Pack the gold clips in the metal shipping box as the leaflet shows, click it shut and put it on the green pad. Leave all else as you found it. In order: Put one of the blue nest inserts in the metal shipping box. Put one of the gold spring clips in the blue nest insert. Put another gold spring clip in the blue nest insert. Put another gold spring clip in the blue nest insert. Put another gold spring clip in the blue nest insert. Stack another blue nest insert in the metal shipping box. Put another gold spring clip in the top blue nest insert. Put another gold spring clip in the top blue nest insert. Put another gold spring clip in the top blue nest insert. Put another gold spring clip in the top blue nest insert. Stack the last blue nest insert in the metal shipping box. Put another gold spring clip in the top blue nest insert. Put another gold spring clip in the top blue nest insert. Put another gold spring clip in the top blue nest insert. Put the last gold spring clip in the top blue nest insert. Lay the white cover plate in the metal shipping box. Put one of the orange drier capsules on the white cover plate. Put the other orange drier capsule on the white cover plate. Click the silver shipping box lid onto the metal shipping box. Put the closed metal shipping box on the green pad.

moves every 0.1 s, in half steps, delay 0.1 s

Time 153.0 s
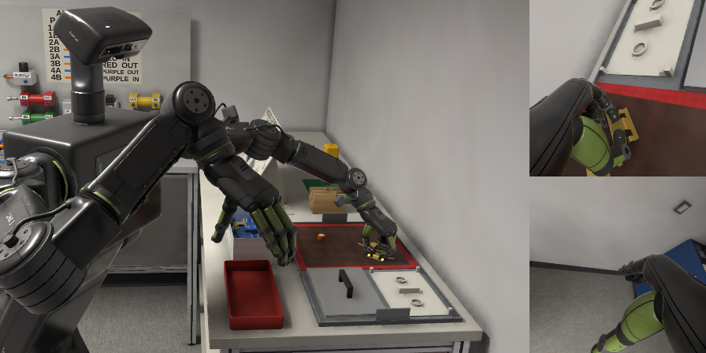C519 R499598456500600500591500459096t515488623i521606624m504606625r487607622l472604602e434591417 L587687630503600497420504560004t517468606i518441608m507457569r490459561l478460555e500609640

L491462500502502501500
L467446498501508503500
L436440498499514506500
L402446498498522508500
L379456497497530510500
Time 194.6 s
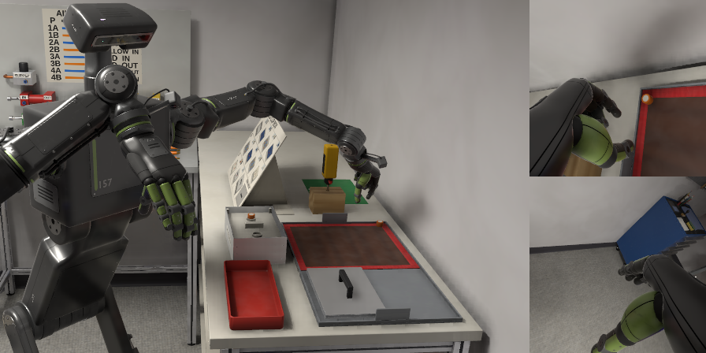C519 R463598475500600500574500433096t515488623i521606624m504606625r487607622l472604602e389590458 L582661677490599510428500431021t515478624i515428625m507457574r490460566l479461560e499590681

L525506513
L554516526
L569526532500498500500
L568534529
L544542519
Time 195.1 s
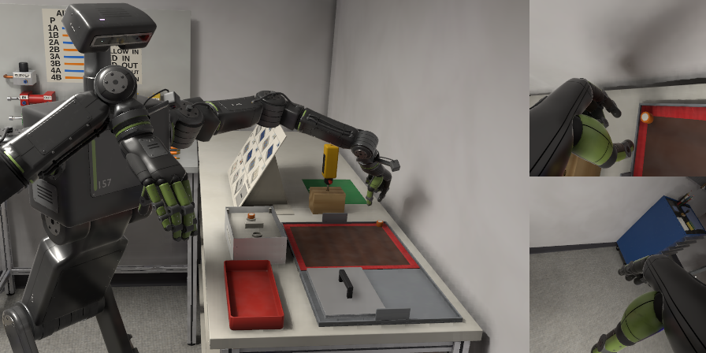C519 R464598476500600500574500433096t515488623i521606624m504606625r487607622l472604602e389590458 L596667684489599509429499430021t515478624i515428625m507457574r490460566l479461560e509599672

L516544508
L500536504
L496524500
L496512500
L498502499
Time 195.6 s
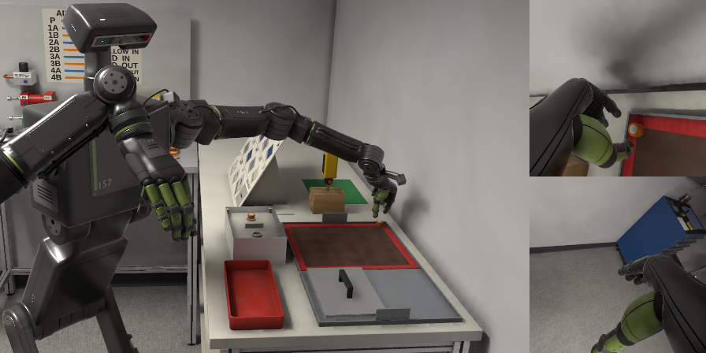C519 R463598476500600500574500433096t515488623i521606624m504606625r487607622l472604602e389590458 L598676685490599510429499430021t515478624i515428625m507457574r490460566l479461560e512603668

hold
hold
hold
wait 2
L496496500
hold
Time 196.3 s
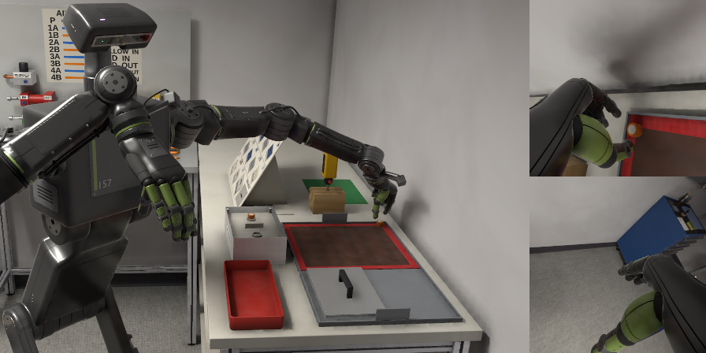C519 R464598476500600500574500433096t515488623i521606624m504606625r487607622l472604602e389590458 L598676685490599510428500430021t515478624i515428625m507457574r490460566l479461560e512603668

hold
L497496501
hold
L498504499
L498520499
L498530499501498498500
